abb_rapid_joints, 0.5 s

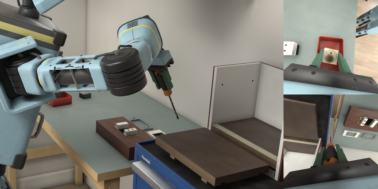R joints 126 55 -88 123 -95 83 -144, 471 -217 294, 45 9 -89, -50 85 -17, 33. L joints 72 110 -88 101 -43 63 -111, 242 532 71, 10 -57 -82, -98 -18 0, 44. Torso joints 470. Base. Camera -88 -1563 728, 32 90 -31, 95 -32 5
T_ROB_R: MoveAbsJ [126.3,55.3,-88.5,123.2,-95.3,83.4,-143.8], vmax, fine, tool0;
T_ROB_R: g_MoveTo 32.7;
T_ROB_L: MoveAbsJ [71.9,109.6,-88.0,101.3,-43.5,62.8,-110.5], vmax, fine, tool0;
T_ROB_L: g_MoveTo 43.6;
Set_torso [469.9];
Set_base [0.0,0.0,0.0];

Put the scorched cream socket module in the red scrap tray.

T_ROB_R: MoveAbsJ [126.4,55.2,-88.5,123.1,-95.4,83.4,-143.7], vmax, fine, tool0;
T_ROB_R: g_MoveTo 0.0;
T_ROB_L: MoveAbsJ [71.2,107.5,-90.5,99.8,-42.9,60.1,-112.7], vmax, fine, tool0;
T_ROB_L: g_MoveTo 33.6;
